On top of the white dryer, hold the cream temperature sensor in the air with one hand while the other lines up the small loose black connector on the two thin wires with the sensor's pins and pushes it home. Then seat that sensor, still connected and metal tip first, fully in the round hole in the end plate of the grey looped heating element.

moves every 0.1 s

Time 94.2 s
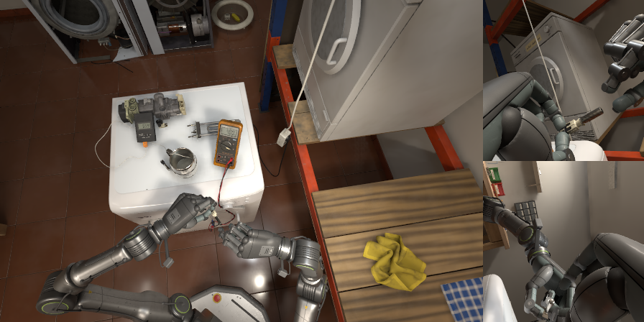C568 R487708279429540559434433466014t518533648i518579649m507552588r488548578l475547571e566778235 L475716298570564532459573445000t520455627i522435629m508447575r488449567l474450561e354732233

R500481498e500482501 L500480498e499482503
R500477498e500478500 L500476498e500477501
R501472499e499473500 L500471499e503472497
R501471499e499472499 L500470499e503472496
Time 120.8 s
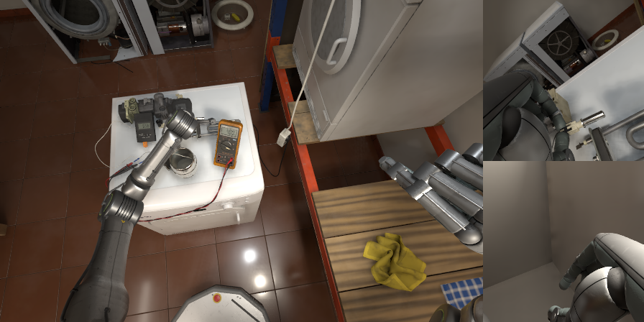C568 R545577279447536576432428487014t518533648i518579649m507552588r488548578l475547571e605651216 L445726388490599511522513403000t520455627i522435629m508447575r488449567l474450561e403701290

L469519487501499493500
L471520489501499495500
L476521492501500497500
L485520496
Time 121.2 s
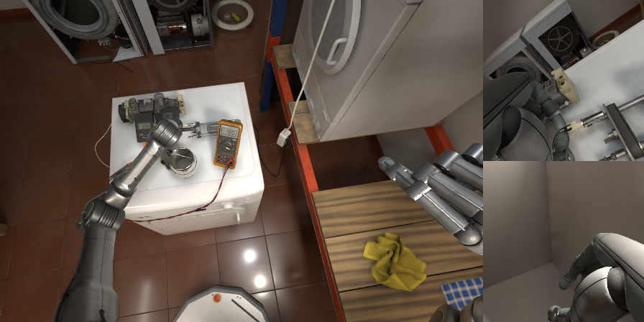C568 R545576279447536576432428487014t518533648i518579649m507552588r488548578l475547571e605651216 L434735384498599512524512404000t520455627i522435629m508447575r488449567l474450561e390702284

L493518498
L501513499
L506506499
L506501499
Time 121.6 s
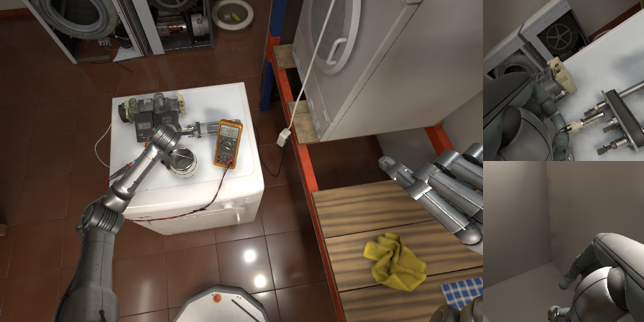C568 R545576279447536576432428487014t518533648i518579649m507552588r488548578l475547571e605651216 L433740384498599512524512404000t520455627i522435629m508447575r488449567l474450561e390704282

hold
hold
hold
L502498499
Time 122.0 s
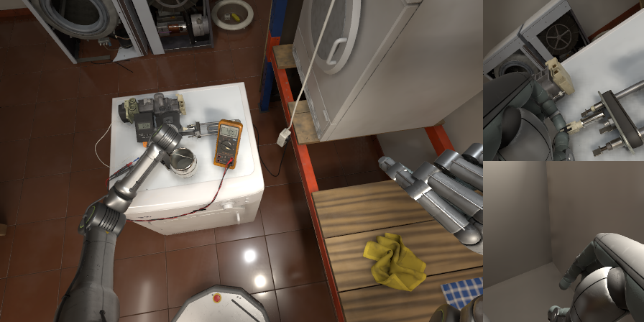C568 R545576279447536576432428487014t518533648i518579649m507552588r488548578l475547571e605651216 L434740384498599512524512404000t520455627i522435629m508447575r488449567l474450561e391704282

L503498499
L503498499
hold
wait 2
L501499499
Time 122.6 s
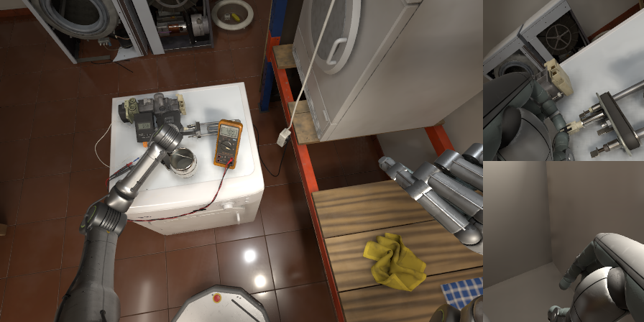C568 R545576279447536576432428487014t518533648i518579649m507552588r488548578l475547571e605651216 L435740384498599512524512404000t520455627i522435629m508447575r488449567l474450561e392705283

L503499499
L504499500
L504499499
L503499499
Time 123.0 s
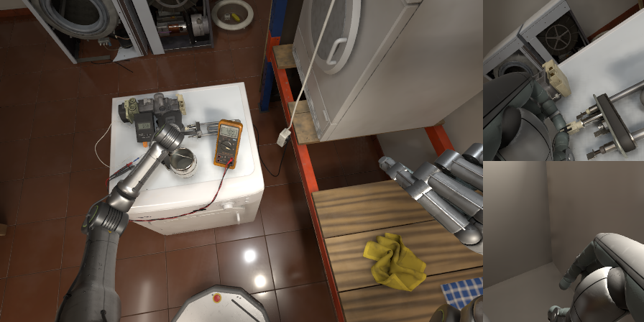C568 R545576279447536576432428487014t518533648i518579649m507552588r488548578l475547571e605651216 L436741385498599512524512404000t520455627i522435629m508447575r488449567l474450561e393705283

L503499499
L502498499
hold
hold
L502498499
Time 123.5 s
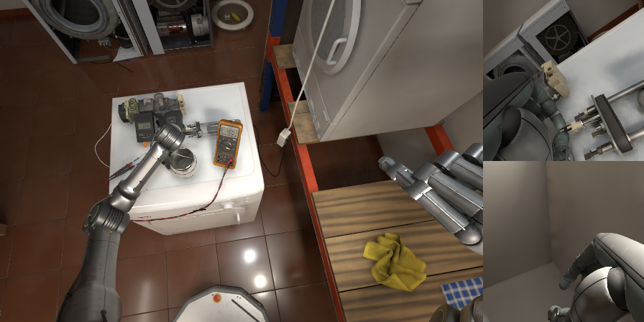C568 R545576279447536576432428487014t518533648i518579649m507552588r488548578l475547571e605651216 L436741385498599512524512404000t520455627i522435629m508447575r488449567l474450561e393705283

L504498499
L506499499
L506499500
L506498500
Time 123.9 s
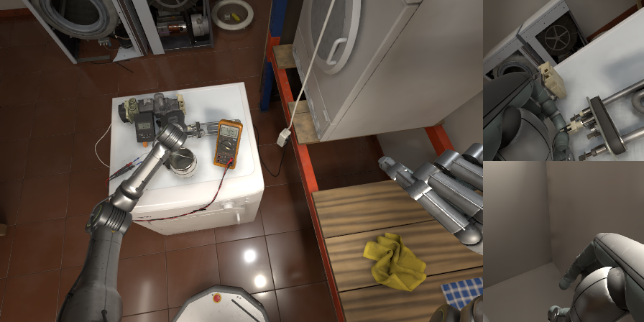C568 R545576279447536576432428487014t518533648i518579649m507552588r488548578l475547571e605651216 L438741385498599512524512404000t520455627i522435629m508447575r488449567l474450561e395706283

L505498500
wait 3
L501498498
hold
Lt503484492i503516490m500500501
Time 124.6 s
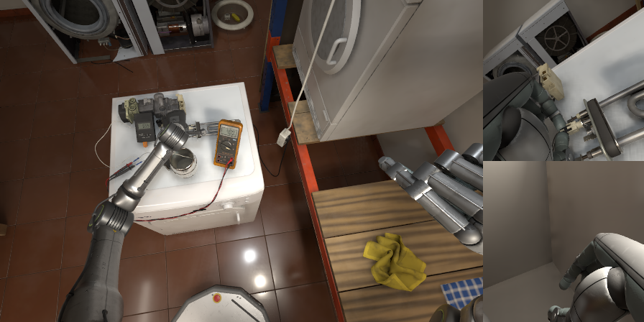C568 R545576279447536576432428487014t518533648i518579649m507552588r488548578l475547571e605651216 L439741385498599512524512404000t520455627i522435629m508447575r488449567l474450561e396706284

Lt502492496i502507495m500501506r500500503l500500503
Lt501501500i499498499m500501510r501504506l502504506
Lt501504501i499494500m500499509r500502506l501502505
Lt501504501i499494500m500500507l501502507
